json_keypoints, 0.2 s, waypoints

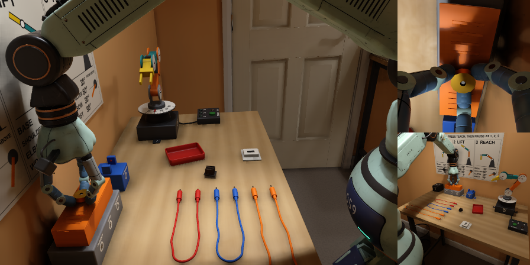R 608 55 101, -1 0 -100, 90 -43 -1, 22, tips 0 -20 146, 17 8 146, -16 9 146. Base. Camera 371 509 433, 3 -90 -43, -100 0 -6
{"arm": {"points": [609.0, 54.8, 221.3, 589.1, 64.3, 101.5, 626.6, 46.5, 101.1], "thumb": [0.0, -19.7, 145.9], "index": [16.5, 8.2, 145.5], "middle": [-15.6, 9.3, 145.6]}, "base": [0.0, 0.0, 0.000]}

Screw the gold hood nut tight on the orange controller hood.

{"arm": {"points": [609.0, 54.7, 222.4, 595.8, 62.7, 102.6, 619.9, 48.0, 102.2], "thumb": [0.0, -20.7, 145.9], "index": [17.5, 8.2, 145.5], "middle": [-15.6, 10.3, 145.6]}, "base": [0.0, -0.2, 0.000]}
